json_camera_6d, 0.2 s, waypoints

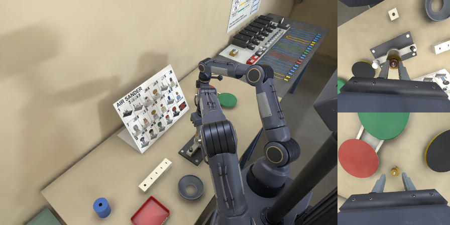R 205 -100 1357, 1 69 72, 2 72 -69, 46. L 159 86 1069, 1 70 72, -93 27 -25, 24. Base. Camera 969, -1 -70 -72
{"right": {"position": [0.205, -0.100, 1.357], "rotation": [1.000, -0.021, 0.007, 0.020, 0.719, -0.695], "gripper": 0.046}, "left": {"position": [0.159, 0.086, 1.069], "rotation": [0.371, 0.666, -0.647, -0.928, 0.270, -0.255], "gripper": 0.024}, "base": [0.000, 0.000, 0.000]}

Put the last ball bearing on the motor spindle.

{"right": {"position": [0.205, -0.100, 1.357], "rotation": [1.000, -0.021, 0.007, 0.020, 0.719, -0.695], "gripper": 0.046}, "left": {"position": [0.158, 0.090, 1.073], "rotation": [0.372, 0.666, -0.647, -0.928, 0.271, -0.254], "gripper": 0.013}, "base": [0.000, 0.000, 0.000]}
